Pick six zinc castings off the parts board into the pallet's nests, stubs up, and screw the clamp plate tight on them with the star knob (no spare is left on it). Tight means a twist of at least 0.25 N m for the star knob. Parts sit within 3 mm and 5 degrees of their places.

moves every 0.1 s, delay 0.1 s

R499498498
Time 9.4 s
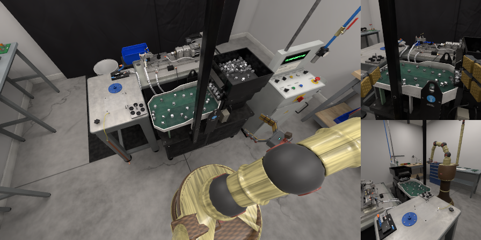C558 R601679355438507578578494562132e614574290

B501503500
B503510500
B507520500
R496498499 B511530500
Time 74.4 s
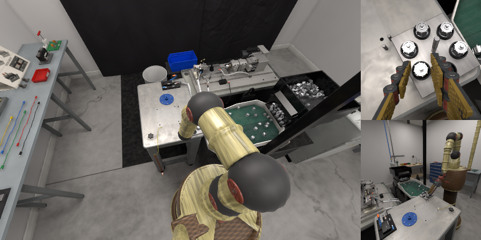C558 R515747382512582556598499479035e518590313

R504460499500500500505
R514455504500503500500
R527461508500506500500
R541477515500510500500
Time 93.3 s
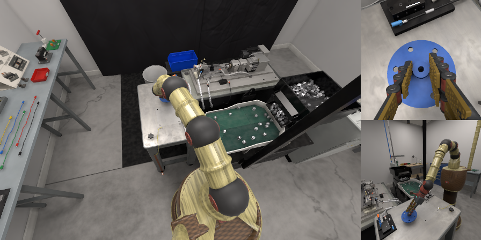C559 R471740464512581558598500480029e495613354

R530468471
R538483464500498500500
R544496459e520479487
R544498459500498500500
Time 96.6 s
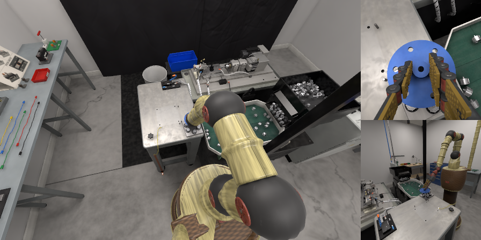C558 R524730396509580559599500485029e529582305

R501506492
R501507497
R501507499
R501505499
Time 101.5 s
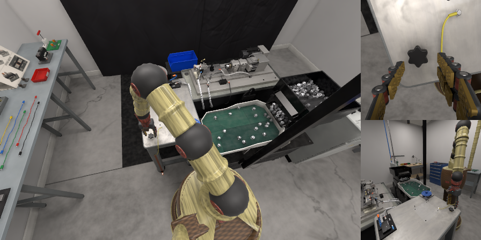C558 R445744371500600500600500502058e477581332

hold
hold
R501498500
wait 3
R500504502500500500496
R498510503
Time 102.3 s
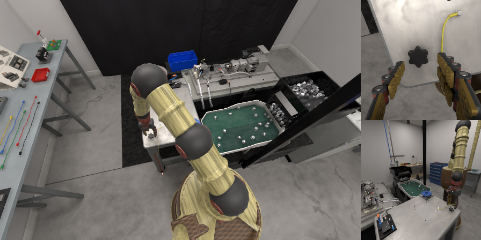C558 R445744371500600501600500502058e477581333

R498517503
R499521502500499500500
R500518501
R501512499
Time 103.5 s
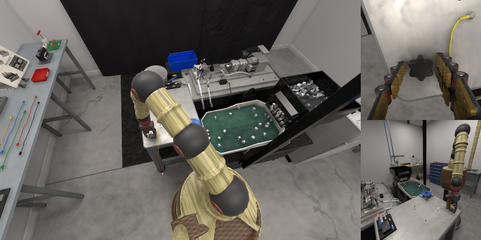C558 R444755372501600500600499503050e474590336

R502498499500500501460
R501498499500500500461
hold
hold
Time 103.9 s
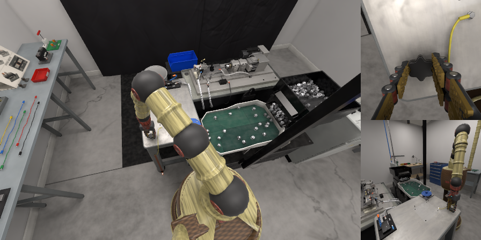C558 R444755372500600500600500503038e474590336

hold
R502492499
R502485499
R501471499
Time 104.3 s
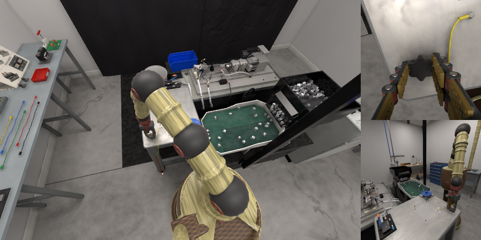C558 R444753372500600500600500503038e474589336

R503461499
R507451501500501500500
R515451502499502500500
R529462505499502500500
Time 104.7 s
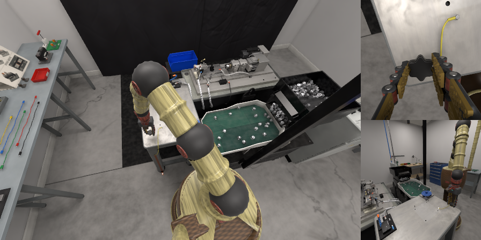C558 R446737372500600501600500502038e479578332

R544477507499502500500
R554490509500503500500
R556495510500504499500
R556498510500505499500
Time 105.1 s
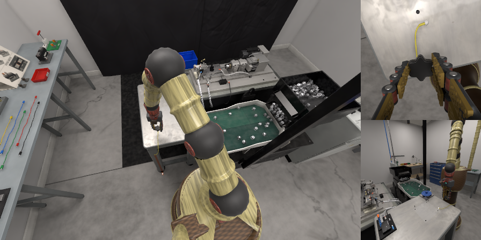C558 R463729376499600500600501498038e490568332

R555498510500505499500
R555498509500505499500
R555497509501505499500
R556497509501506499500
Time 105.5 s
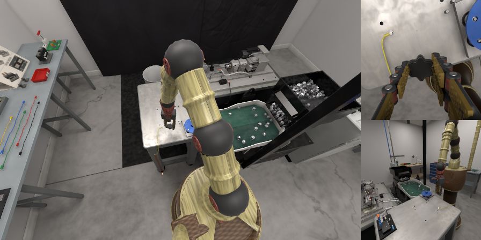C558 R484729380500600500600500491038e502565336

R557498509500506499500
R556498510500506499500
R554499510500506499500
R550499509500505499500
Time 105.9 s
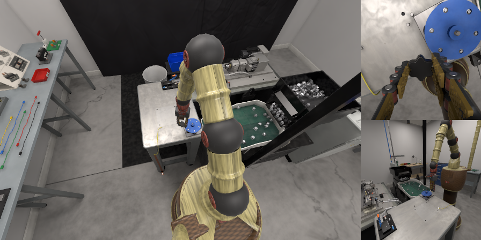C558 R506729383500600500598500483038e516564340

R544500508500504499500
R532503505501503499500
R519506502501502499500
R507504500
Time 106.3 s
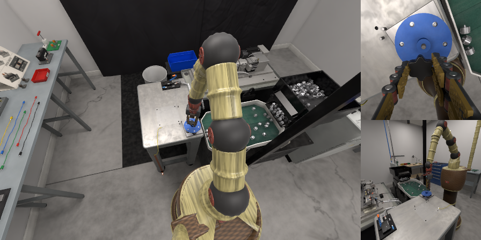C558 R521730386500600500597500477038e526564342

hold
R499498500500500500500
R500498499
hold
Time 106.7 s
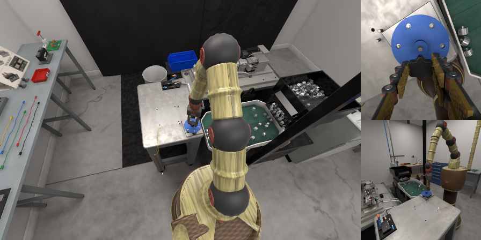C558 R523731386500600500597500477038e528565343

hold
R502500504
R503502508
R504504513
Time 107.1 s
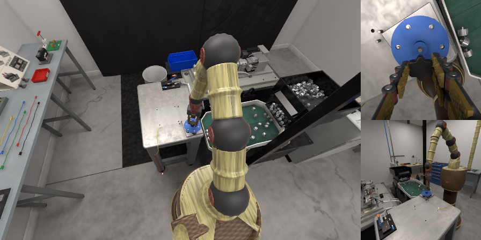C558 R523731387500600500597500477038e528565344

R503506513
R502508509
R501508503
R501506500
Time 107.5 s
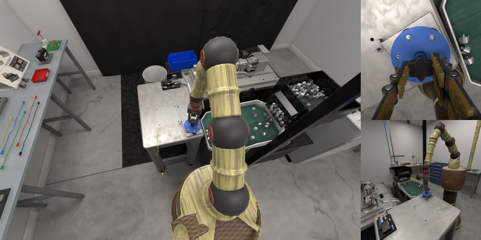C558 R524735392500600500597500477038e529569346

R501505499
R501505499
R501504499
R501504500
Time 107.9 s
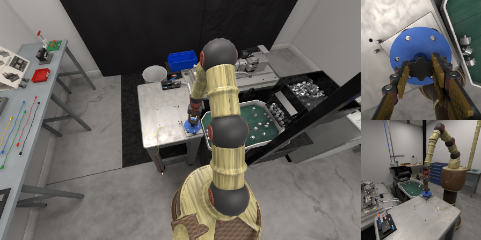C558 R524737392500600500597500477038e529571349

R501501500500504500500
R502501500500523500500
R502501500500543500500
R502501500500555500500
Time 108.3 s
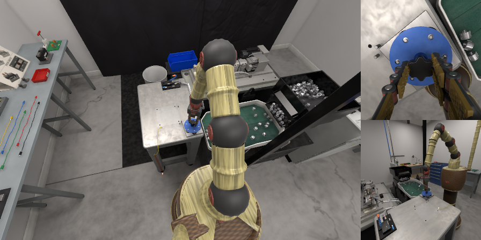C558 R524737392500600500591500458038e529572349

R502501500500558500500
R502501499501558500500
R502501499501558500500
R502501499500558500500
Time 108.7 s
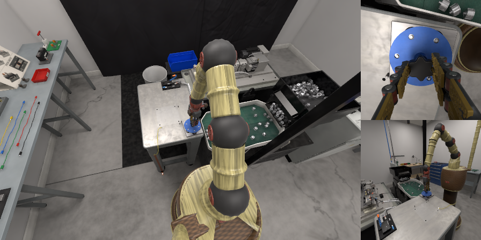C558 R524737392500600500534500406038e529572349

R502501499500558500500
R502501499501558500500
R502501499501558500500
R502501498501558500500
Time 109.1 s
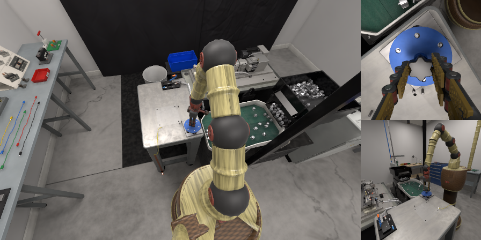C558 R524738392500600500456500410038e529572349

R502501498501558500500
R502501498501558500500
R501501498501558500500
R501501498501558500500
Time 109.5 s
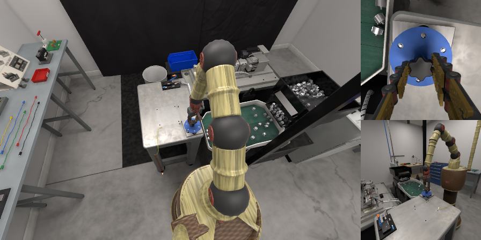C558 R524738392500600500405500470038e529572348

R501501498501558500500
R501501499501558500500
R501501499501558500500
R501501499501558500500
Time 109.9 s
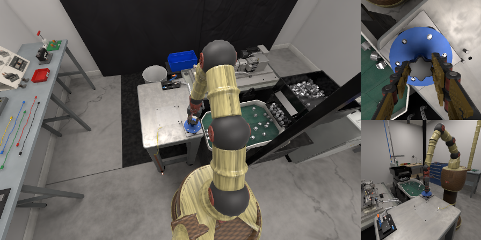C558 R524738392500600500412500548038e529572348

R501501499501558500500
R501501499501558500500
R501501499501558500500
R501501500500558500500
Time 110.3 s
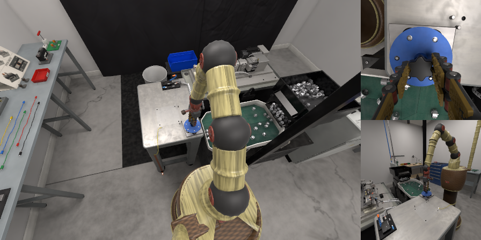C558 R524738392500600500474500596038e529572348

R501501500500558500500
R501501500501558500500
R501501500500554500500
R501501500500536500500
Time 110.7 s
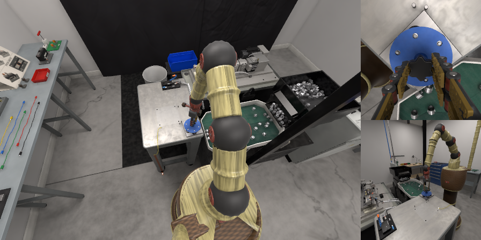C558 R524738392500600500551500586038e529573348

hold
hold
hold
R501501500500500500516
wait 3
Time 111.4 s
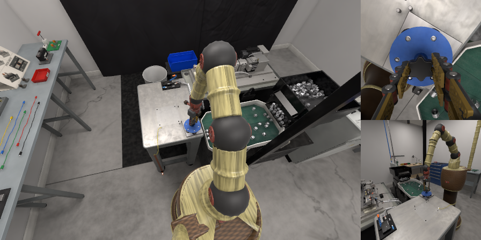C558 R524738392500600500568500573038e529573348

hold
hold
hold
hold
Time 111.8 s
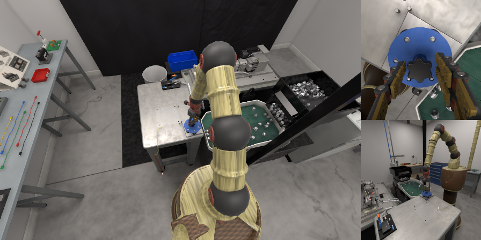C558 R524739392500600500568500573054e529573347

R500498498501488500500
R500498499501467500500
R500498499500450500500
R500498499500444499500
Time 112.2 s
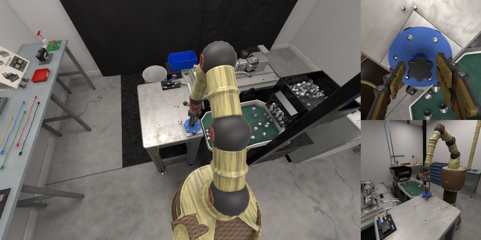C558 R524738392500600501553500585054e529573347

R500499499500443499500
R500498499500443500500
R501498499499443500500
R501498498500443500500
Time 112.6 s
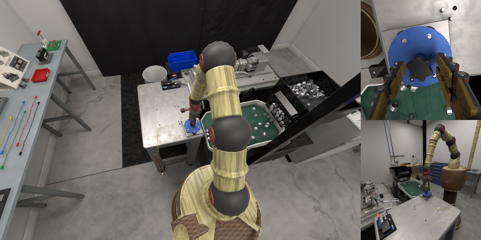C558 R524738392500600500476500597054e528573347

R501499498500443500500
R501498499500443500500
R500498499500443500500
R500498499500443500500
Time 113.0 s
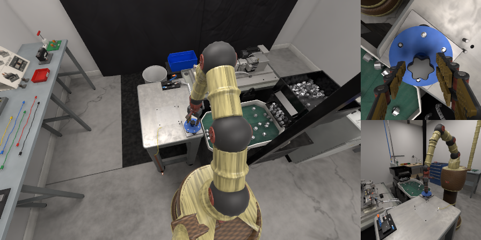C558 R524738392500600500413500550054e529573347

R500498499500443500500
R501498499500443500500
R501498499500443500500
R501498499501443500500
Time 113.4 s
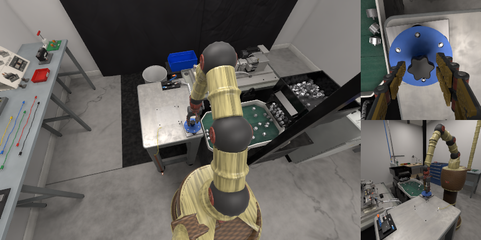C558 R524738391500600500404500472054e529573347

R500498500501443500500
R500498499500443499500
R500499499500442499500
R500499499500443500500
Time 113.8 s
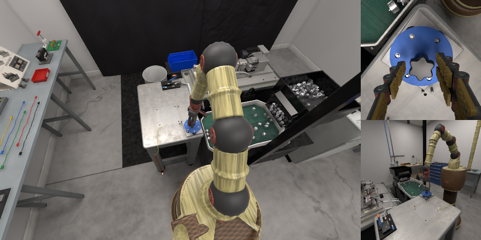C558 R524738392500600500453500412054e529573346

R501499498500443500500
R501498499500443500500
R501498498500443500500
R500498499500443500500
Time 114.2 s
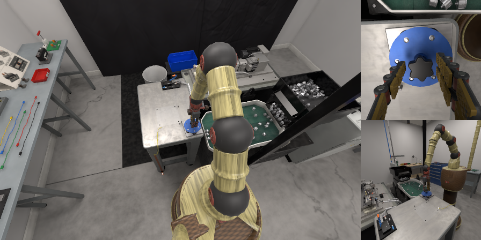C558 R524738391500600500532500405054e529573346

R500498499500443500500
R500498499500444500500
R500498499500456500460
R500498499500476500460
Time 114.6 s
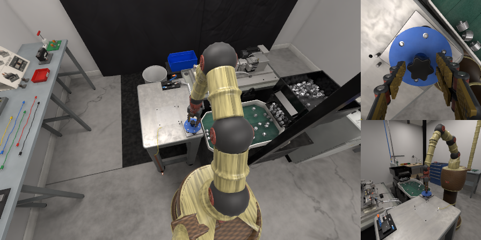C558 R524738392500600500590500457054e529573346

R500498499500492500460
hold
hold
R501499499501500500460
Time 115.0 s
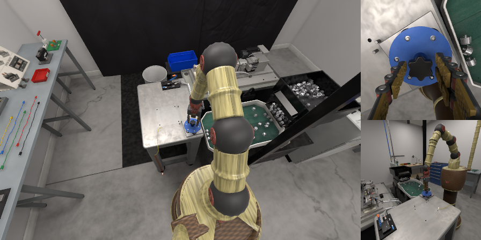C558 R524738392500600500597500477048e529573346

R501499499501500500460
hold
hold
R501499499500523500500
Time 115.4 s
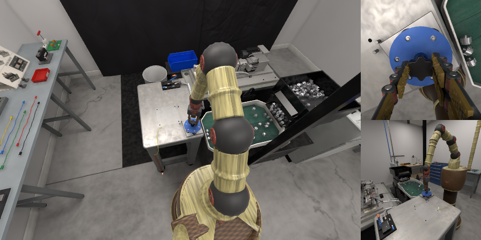C558 R524738392500600500597500477038e529573346

R501499499500545500500
R501499499500557500500
R501499499500557500500
R501499499500557501500
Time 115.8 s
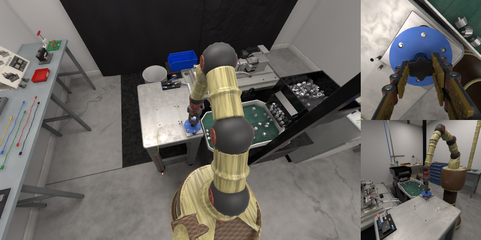C558 R524738392500600500575500433038e529573346

R501499499500557501500
R501499499500557500500
R501499499500557500500
R501499499501557501500
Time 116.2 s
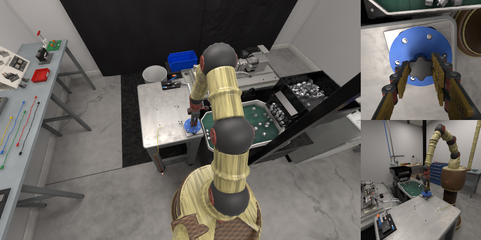C558 R524738391500600500504500400038e529573346

R501499499501558500500
R501499500501558500500
R501499500501557500500
R501499500501557500500
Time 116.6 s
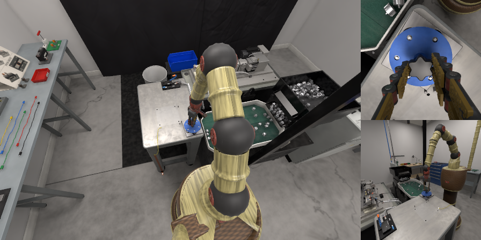C558 R524738391500600500430500428038e529573346

R501499500501557500500
R501499500501557500500
R501499500501557500500
R502499500501557500500
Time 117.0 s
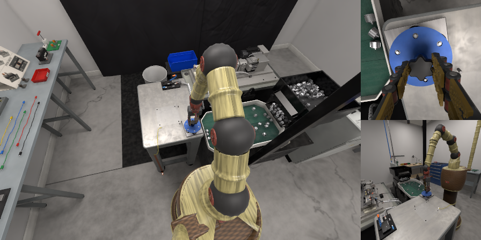C558 R524738392500600500400500500038e529573346

R502499500501557500500
R502499500501557500500
R502499500500557500500
R502499500500557500500
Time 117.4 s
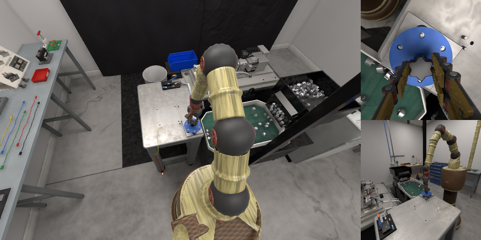C558 R524738392500600500431500572038e529574345

R502499499501557500500
R502499499500557500500
R502499499500557500500
R502499499500556500500
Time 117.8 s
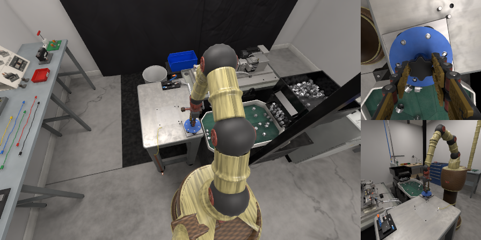C558 R524738392500600500504500600038e529574345

R502499499500552500516
R502499499500534500500
R502499499500515500500
R502499499500504500500
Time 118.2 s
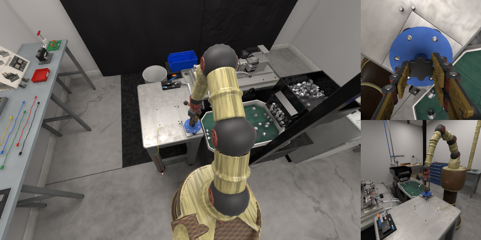C558 R524738392500600500566500575038e529574345

hold
hold
Re496498511
Re496498511
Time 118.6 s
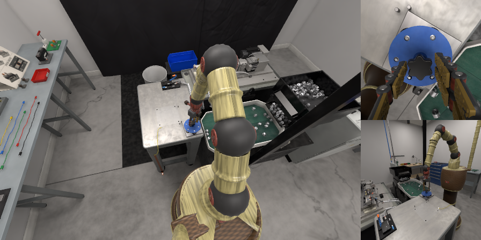C558 R524738391500600500569500572053e529574345

Re496498511
Re496498511
R500498499
hold
Re496498511
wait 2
Re496498511
R500498498
hold
